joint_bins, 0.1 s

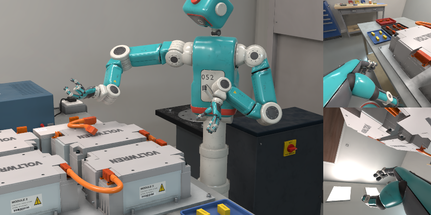R joints -18 87 -10 99 -45 -66 -9, 330 -473 1154, 28 -69 67, 89 -9 -45, 37, tips 10 7 82, 16 55 83, 4 55 83, -6 26 44, -14 26 40. L joints 18 23 -65 144 -15 -104 128, 242 -7 1020, 34 -66 -67, -70 -66 29, 63, tips 10 8 81, 14 -69 82, 3 -70 83, -8 -70 80, -19 -69 68. Torso joints 475. Camera 2035 299 1588, -93 -24 -27, -25 97 0

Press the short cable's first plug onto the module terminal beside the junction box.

130 116 141 135 152 132 162 150 128 128 128 128 128 128 128 128 128 128 128 128 128 128 128 128 128 128 128 128 128 128 255 128 128 128 128 128 128 128 128 128 128 128 128 128 128 128 128
